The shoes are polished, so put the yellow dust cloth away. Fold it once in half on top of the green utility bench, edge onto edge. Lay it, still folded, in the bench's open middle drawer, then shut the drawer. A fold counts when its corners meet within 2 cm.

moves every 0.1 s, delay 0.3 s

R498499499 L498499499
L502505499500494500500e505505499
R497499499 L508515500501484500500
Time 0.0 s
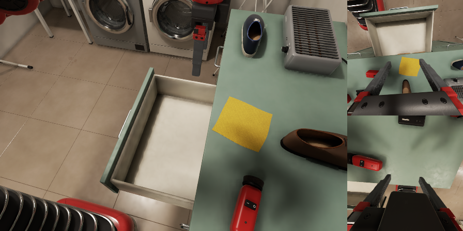C558 R530611224500600500475500403080e481537220 L512586340499600500525500597080e464523335

L514527500501473500500e518519495
Re501499500 L518535501501464500500e522528492
Re501499500 L520541501501460500500e524530492
L520543502502458500500
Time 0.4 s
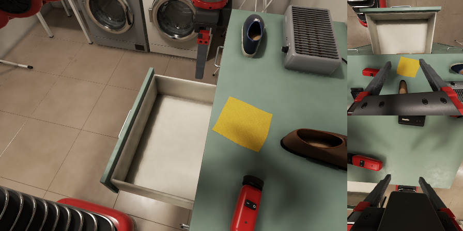C558 R530611224500600500475500403080e481537220 L514589341499600500514500599080e465525335

L521544501503458500500
L521542501503457500500
L521542501503457500500
L521540501502458499500
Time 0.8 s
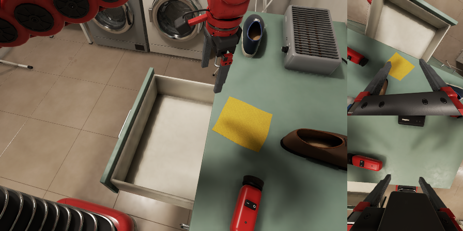C558 R530611224500600500475500403080e481537220 L522604341498600500467499594080e473534333

L517535501502464499500
L513526501502473499500
L506516500502483499500
L502507500
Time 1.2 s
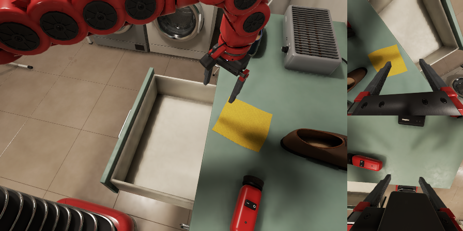C558 R530611224500600500475500403080e481537220 L530619342496600501425497566080e483539330

L500501500501497499500
hold
hold
hold
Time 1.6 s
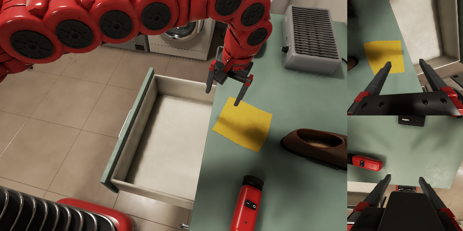C558 R530611224500600500475500403080e481537220 L533625342497600502413496550080e488543329

R497502499e501503499 L498501499e502504499
R497508499e501510499 L498508499e502512499
R497517500e501520499 L498517499e502521499
R498525500e502527499 L498524499e502529498
R498527500e502528498 L499526499e502530498
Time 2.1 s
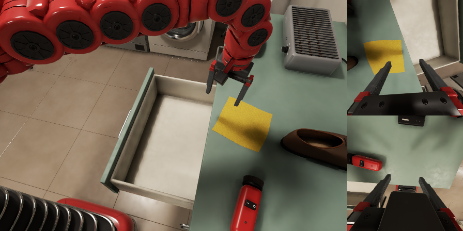C558 R530611224500600500475500403080e481537220 L533625342497600502413496549080e488543328

R498524499e501525498 L499523499e502527499
R497516499e502514498 L498515499e502520499
Re502509498
R497500499
